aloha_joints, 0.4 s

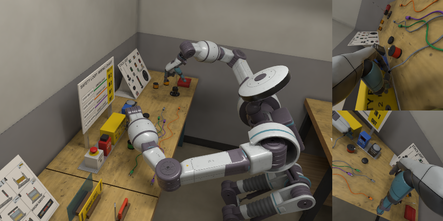R joints -3 105 61 116 84 -92 39, 621 -450 1065, -23 -18 -96, 97 -13 -20, 83, tips 21 -14 152, 22 125 154, 8 54 93. L joints 112 22 -75 84 81 -49 -43, 868 -142 843, 45 -10 -89, 6 99 -9, 0, tips 26 -43 133, 27 -73 135, 8 -55 78. Torso joints 281. Base. Camera 511 1188 1838, 8 -84 -53, -99 -14 8
[1.960, 0.381, -1.316, 1.470, 1.414, -0.858, -0.755, 0.00, 0.026, -0.043, 0.133, 0.027, -0.073, 0.135, 0.008, -0.055, 0.078, -0.053, 1.833, 1.060, 2.029, 1.472, -1.608, 0.686, 0.70, 0.021, -0.014, 0.152, 0.022, 0.125, 0.154, 0.008, 0.054, 0.093, 0.281, 0.000, 0.000, 0.000]

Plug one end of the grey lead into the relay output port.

[1.970, 0.371, -1.325, 1.437, 1.438, -0.850, -0.779, 0.00, 0.027, -0.064, 0.122, 0.031, -0.053, 0.123, 0.008, -0.055, 0.079, -0.054, 1.835, 1.059, 2.027, 1.472, -1.606, 0.685, 0.70, 0.021, -0.013, 0.152, 0.022, 0.130, 0.153, 0.008, 0.054, 0.093, 0.281, 0.000, 0.000, 0.000]
